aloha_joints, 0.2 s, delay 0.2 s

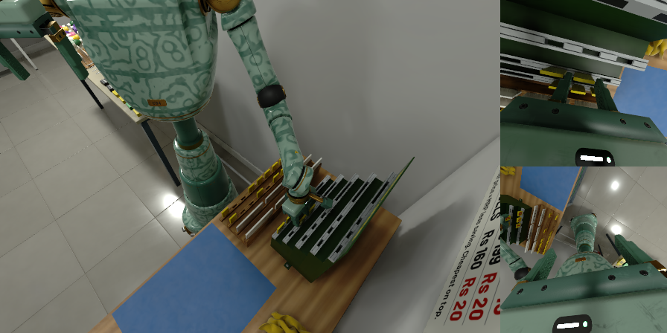R joints 122 25 -93 106 -96 112 -136, 342 -65 714, 0 0 -100, 0 -100 0, 110. L joints 12 24 4 70 40 -89 64, 421 475 222, 16 18 -97, 74 -67 0, 43. Torso joints 712. Base. Camera 728 337 959, -57 -5 -82, -3 100 -3
[0.218, 0.419, 0.071, 1.227, 0.702, -1.554, 1.120, 0.39, 2.128, 0.429, -1.627, 1.850, -1.675, 1.958, -2.366, 1.00, 0.712, 0.000, 0.000, 0.000]

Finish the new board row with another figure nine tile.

[0.060, 0.373, 0.177, 1.623, 0.812, -1.886, 1.282, 0.39, 2.128, 0.429, -1.626, 1.850, -1.675, 1.958, -2.365, 1.00, 0.712, 0.000, 0.000, 0.000]
